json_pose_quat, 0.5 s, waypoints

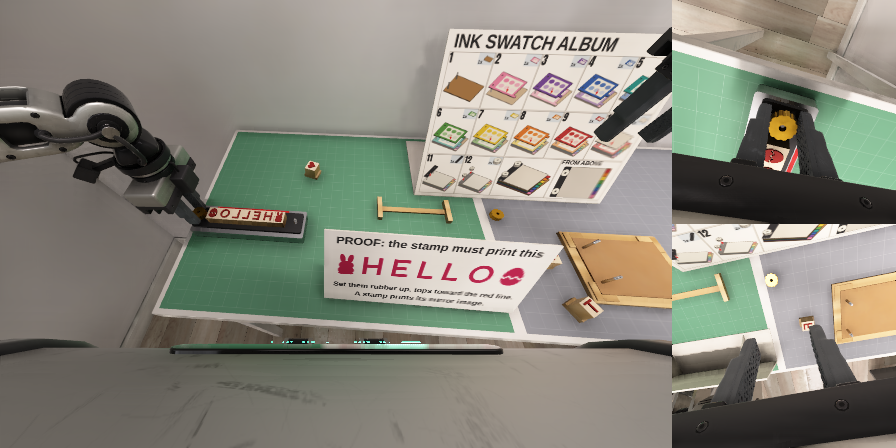R 354 -372 241, 0 0 -100, -3 -100 0, 47. L 361 283 47, 0 0 -100, 100 -1 0, 25. Base. Head 0 59. Camera 108 0 420, 52 0 -86, 0 -100 0
{"right": {"position": [0.354, -0.372, 0.241], "rotation": [0.002, -1.000, 0.013, 0.001], "gripper": 0.047}, "left": {"position": [0.361, 0.283, 0.047], "rotation": [0.002, -0.709, -0.705, 0.000], "gripper": 0.025}, "base": [0.000, 0.000, 0.000], "head": [0.001, 1.029]}

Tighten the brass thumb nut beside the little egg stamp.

{"right": {"position": [0.355, -0.372, 0.241]}, "left": {"position": [0.364, 0.282, 0.047], "rotation": [0.000, -0.910, -0.415, 0.004], "gripper": 0.021}}
